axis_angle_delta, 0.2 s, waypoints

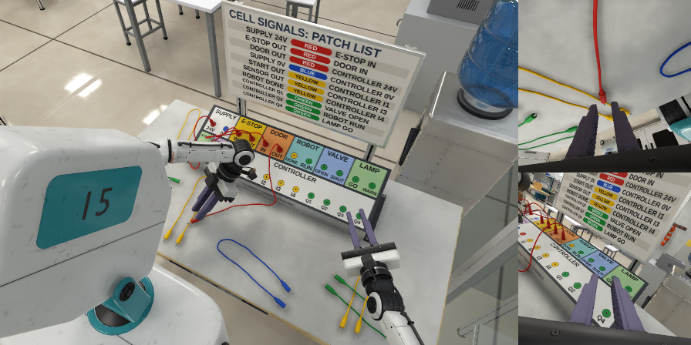R 571 -282 172, 85 49 -17, 52 -80 29, 23. L 435 163 48, -51 36 -78, -58 -82 0, 23. Base. Camera 15 -272 981, 55 29 -79, 47 -88 0

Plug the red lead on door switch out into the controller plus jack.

right position: 0.0 0.0 0.0
left position: -0.6 0.2 -1.6; rotation: -0.26 -0.96 0.14 0.1
base: 0.0 0.0 0.0
